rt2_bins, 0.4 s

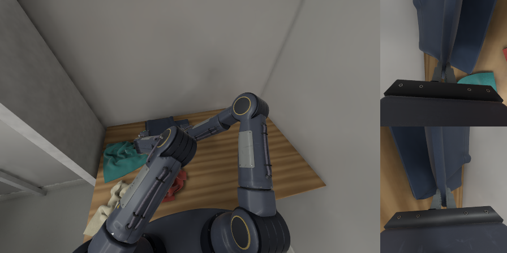R 622 -99 900, 71 1 -71, 71 1 71, 10. L 619 118 899, 70 1 -71, -71 -1 -70, 8. Base. Head -12 48. Camera 51 -17 1602, 65 -14 -74, -21 -98 0

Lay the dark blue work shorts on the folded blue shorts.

0 118 128 103 128 128 128 242 119 128 103 128 128 128 243 128 128 128 128 128
